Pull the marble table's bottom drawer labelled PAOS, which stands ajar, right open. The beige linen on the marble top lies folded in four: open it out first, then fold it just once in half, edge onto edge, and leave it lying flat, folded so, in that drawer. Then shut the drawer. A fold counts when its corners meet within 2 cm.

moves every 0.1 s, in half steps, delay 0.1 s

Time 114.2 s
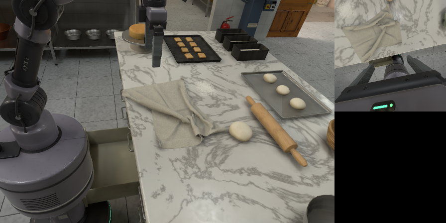C541 R494578406500600500525500403110e423543394

R512562478500460500500
R516584473500446500483
R517596467500438500500
R519600468501436498487
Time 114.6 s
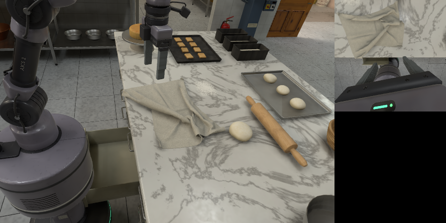C541 R497591402499600500551501414081e421542393

R519600468499436498500
R518600466499436498488
R518602466501434498500
R520602466501434498487
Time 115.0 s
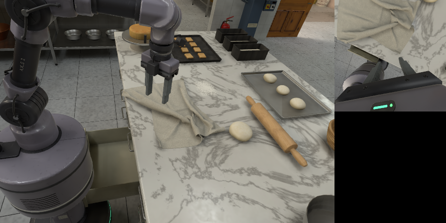C541 R501613395499600500586501448056e422543391

R519600468499436498500
R517602467499436498488
R517602467501436498500
R517600469501442498500
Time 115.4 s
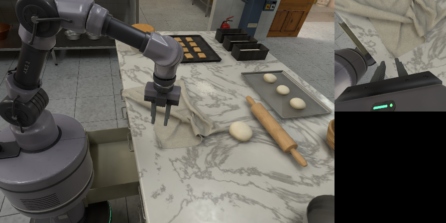C541 R505636388499600500600501495031e429546389

R512594480499462496500
R505582491499484496500
R501556496499494498500
R501532498499498498492
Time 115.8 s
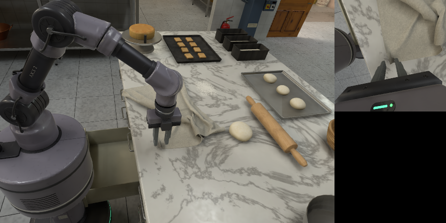C541 R507656384499600500597501525031e438551387

R500514500
hold
hold
R500502500499500502492
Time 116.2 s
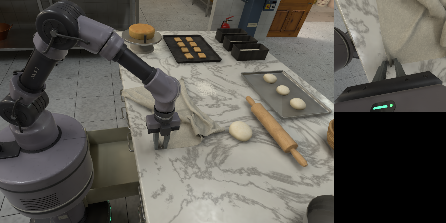C541 R508660383500600500597500526023e439551387

hold
R500502500500500500493
hold
R500502500502500501495
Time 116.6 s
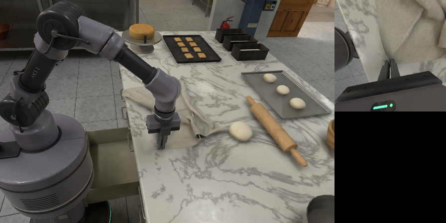C541 R508660383500600500597500526007e439552387

hold
hold
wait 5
R500500500
R499492498
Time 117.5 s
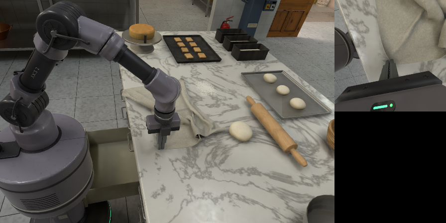C541 R507660383500600500597500526002e439552387

R499480496
R498464493
R496454491
R496458491
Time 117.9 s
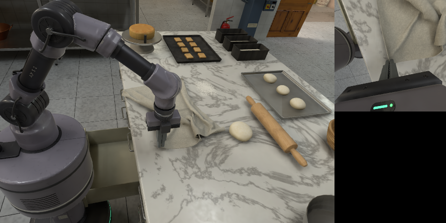C541 R507654382500600500597500526002e437550386

R500472494
R501486498
hold
hold
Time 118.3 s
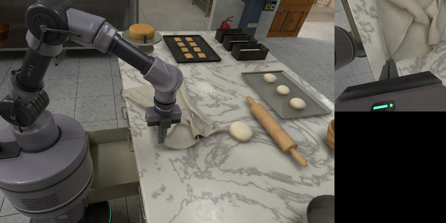C541 R507649381500600500597500526002e434549386

hold
R497492489499500496500
R491480479501500490500
R484468467505500483500
R481464457506500477500
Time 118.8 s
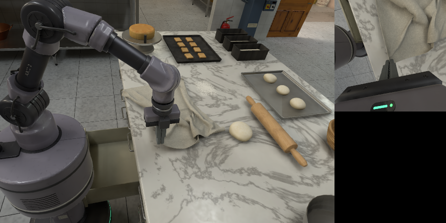C541 R506647379504600501597496526002e431547385

R478472450507500475500
R477484448506500472500
R480500447506502472500
R479512449507500475500
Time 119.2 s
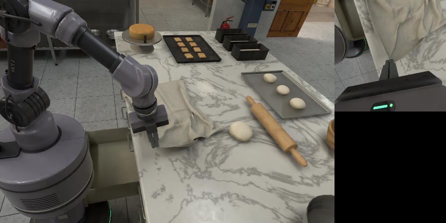C541 R502641370520598506595479525002e416541382

R482524453507500475500
R483530458505500474500
R486528469501502480500
R494518486
